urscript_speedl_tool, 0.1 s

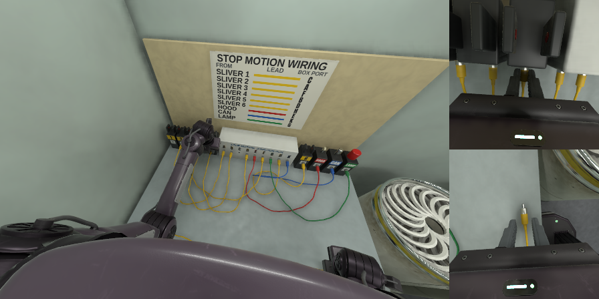R 358 641 -15, 25 97 -5, -21 0 -98, 27. L -72 613 469, 5 96 26, 98 0 -20, 13. Base. Head 10 52. Camera 680, 0 79 61, 100 0 0

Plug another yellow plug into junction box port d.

speedl(in_tool([0.000, 0.000, 0.000, 0.00, 0.00, 0.00]), a=5) # right
rq_move(192) # right
speedl(in_tool([0.000, 0.000, 0.000, 0.00, 0.00, 0.00]), a=5) # left
rq_move(192) # left
set_base([0.000, 0.000, 0.00])
set_head([0.00, 0.00])
